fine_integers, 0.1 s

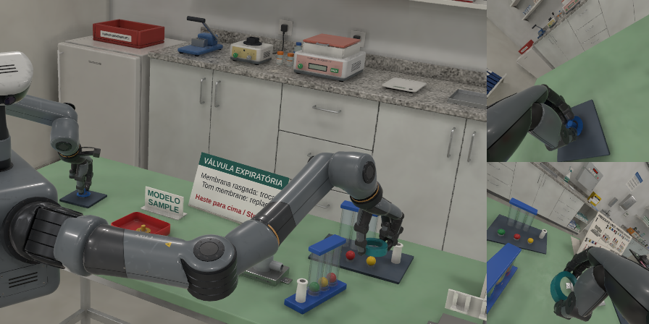R 703 -437 189, 0 0 -100, 100 -5 0, 49, tips 16 12 123, 26 78 125, 6 78 125, -14 42 57. L 442 454 38, 0 0 -100, -66 -75 0, 14, tips 17 -32 123, 25 -62 124, 6 -63 124, -13 -40 67. Base. Camera -359 -1312 859, 58 74 -35, 80 -60 7
70262,-43679,18872,22748,21583,-2,4945,1589,1209,12345,2642,7842,12457,560,7766,12473,-1352,4248,5668,44171,45448,3794,-29365,11094,59,1420,1686,-3164,12278,2489,-6218,12429,560,-6251,12407,-1311,-4029,6665,0,0,0

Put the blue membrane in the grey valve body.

70288,-43669,18886,22749,21585,-1,3493,1836,4199,11754,2552,6255,12189,560,6289,12069,-1332,4170,5734,44181,45455,3820,-29364,11091,54,658,1741,-3568,12238,2491,-5990,12379,560,-6005,12358,-1312,-4032,6598,1,0,-1
